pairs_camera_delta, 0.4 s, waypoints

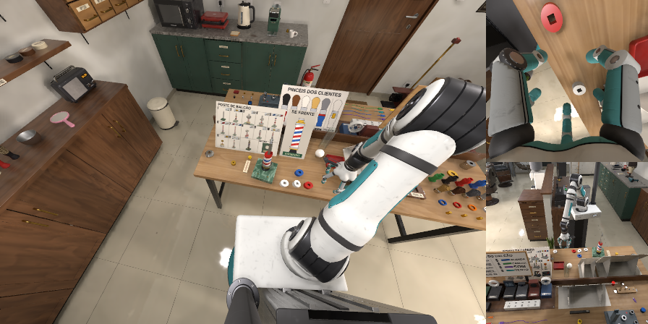R 483 100 851, 1 55 84, 100 -3 2, 103, tips 0 -60 147, 56 -18 147, 35 48 147, -35 48 147, -56 -18 147. Base. Camera 888, 0 -54 -84

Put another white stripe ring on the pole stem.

position x=+64 y=+57 z=+42 rotation rx=+0.4 ry=-2.9 rz=-1.6 grip=+1 thumb thumb_x=+0 thumb_y=-1 thumb_z=+0 index index_x=+1 index_y=+0 index_z=+0 middle middle_x=+1 middle_y=+1 middle_z=+0 ring ring_x=-1 ring_y=+1 ring_z=+0 little little_x=-2 little_y=-1 little_z=+0 | base forward=+0 left=+0 turn_left=+0.0
